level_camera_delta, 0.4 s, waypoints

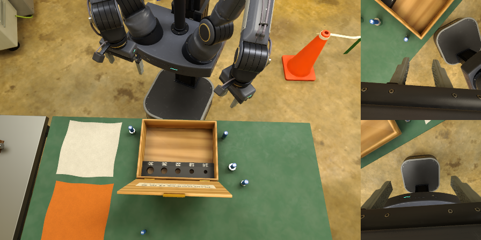R -202 690 492, 0 100 0, -92 0 40, 110. L 162 707 363, -7 100 -1, -55 -2 84, 42. Base. Camera 1002, -1 93 37, 100 1 0

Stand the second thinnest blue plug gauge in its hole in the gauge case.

R500500500 L519617462496554506500
